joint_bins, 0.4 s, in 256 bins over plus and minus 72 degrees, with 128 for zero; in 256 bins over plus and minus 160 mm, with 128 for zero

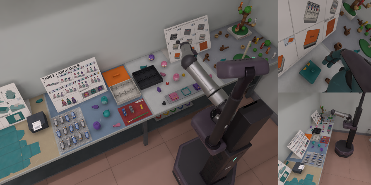R joints -10 74 -42 58 12 43 68, 705 -191 68, 0 6 -100, 24 -97 -6, 70, tips 15 4 124, 23 89 125, 6 90 126, -10 40 66, -22 39 59. Torso joints 679. Base. Camera -404 719 1526, 54 -21 -81, -42 -91 -5

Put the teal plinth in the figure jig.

132 136 125 111 128 140 138 187 128 128 128 128 128 128 128 128 128 128 128 128 128 128 128 128 128 128 128
